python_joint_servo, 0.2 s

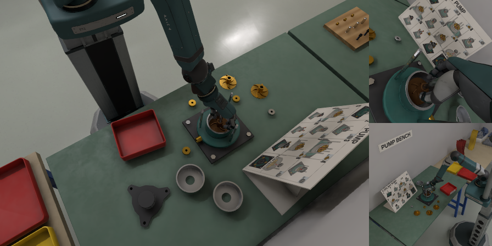R joints -27 53 106 -15 0, 563 268 91, 0 0 -100, 89 45 -1, 37, tips 15 21 124, 21 72 125, 4 73 125. Torso joints 810. Base. Camera 841 -34 837, -39 22 -89, 48 88 0
arm.servo_j([-0.463, 0.927, 1.843, -0.269, -0.004])
arm.gripper.move(0.037)
arm.move_thumb(0.015, 0.021, 0.124)
arm.move_index(0.021, 0.072, 0.125)
arm.move_middle(0.004, 0.073, 0.125)
torso.move(0.810)
base.move(0.000, 0.000, 0.000)

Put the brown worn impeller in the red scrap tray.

arm.servo_j([-0.464, 0.959, 1.832, -0.294, -0.003])
arm.gripper.move(0.039)
arm.move_thumb(0.015, 0.020, 0.124)
arm.move_index(0.021, 0.074, 0.125)
arm.move_middle(0.004, 0.074, 0.125)
